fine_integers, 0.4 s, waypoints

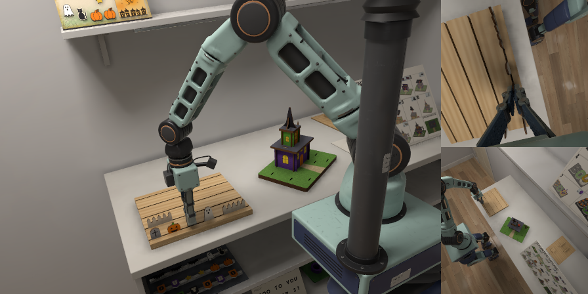R 354 335 50, 0 0 -100, -100 3 0, 3. Base. Camera -417 529 650, 83 -34 -44, -42 -90 -10
35360,33547,5017,-21903,22497,52,276,0,0,0

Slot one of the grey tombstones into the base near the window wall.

36547,32441,9991,-22558,21844,-32,0,-2,-21,0
